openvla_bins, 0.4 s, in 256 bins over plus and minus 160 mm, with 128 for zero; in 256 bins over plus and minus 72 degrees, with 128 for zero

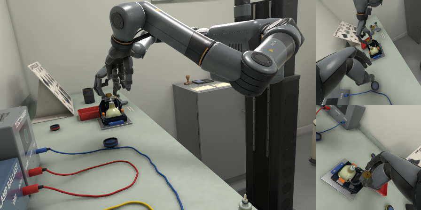R -209 -51 1030, 11 96 27, -90 21 -38, 32, tips 17 23 124, 26 71 124, 6 71 125, -13 40 67. L -108 -65 782, 10 96 26, 56 16 -81, 30, tips 17 -24 123, 26 -70 125, 6 -71 125, -13 -40 67. Base. Camera 322, -10 -96 -26

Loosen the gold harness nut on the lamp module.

128 128 128 137 215 152 40 128 133 128 127 119 128 128 119 128 128 128 128 128 128 128 128 128 128 82 128 128 128 128 128 128 128 128 128 128 128 128 128 128 128
